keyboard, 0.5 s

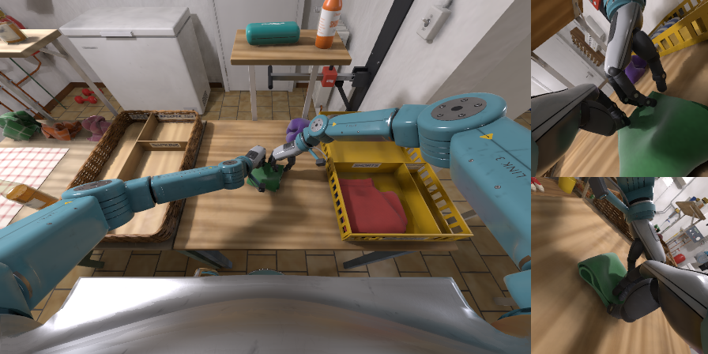R 60 555 395, -3 100 0, -100 -3 9, 18, tips 15 30 124, 21 63 125, 4 63 125. L -16 555 419, 14 94 32, -35 35 -87, 0, tips 14 -49 122, 22 -45 124, 8 -51 126. Base. Head 0 57. Camera 582, 0 84 54, 100 0 0

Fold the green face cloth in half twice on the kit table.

R> x1 L> d6 r21 s4 k2 e7 l12
